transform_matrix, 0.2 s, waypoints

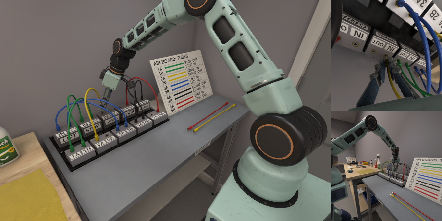R 697 28 104, 33 26 -91, -63 78 0, 11. Base. Camera 42 395 518, 53 -67 -52, -77 -64 4
matrix: -0.704 -0.631 0.326 0.697 -0.574 0.775 0.264 0.028 -0.419 -0.001 -0.908 0.104; gripper: 0.011
base: 0.000 0.000 0.000

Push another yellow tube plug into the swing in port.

matrix: -0.704 -0.631 0.326 0.695 -0.573 0.776 0.264 0.027 -0.419 -0.001 -0.908 0.094; gripper: 0.000
base: -0.001 0.000 0.000
